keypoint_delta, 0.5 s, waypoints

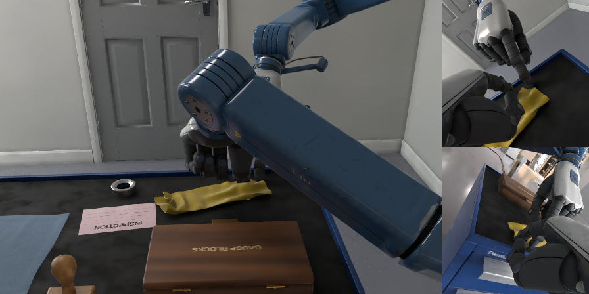R 76 459 889, -7 98 -19, -34 -20 -92, 0, tips 46 111 134, 41 154 172, 7 57 91, -14 53 83, -31 54 77. L 7 437 710, 0 100 1, 6 1 -100, 0, tips 47 -111 134, 41 -154 173, 8 -57 90, -14 -54 83, -31 -53 77. Camera 453, -1 43 90, 100 2 0

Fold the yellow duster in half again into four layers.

R500504499500501505500502505t500500500i500496502m500500500r500500500l500500500 L508497509499501498499501498t500500500i500498499m500500500r501500500l500500500
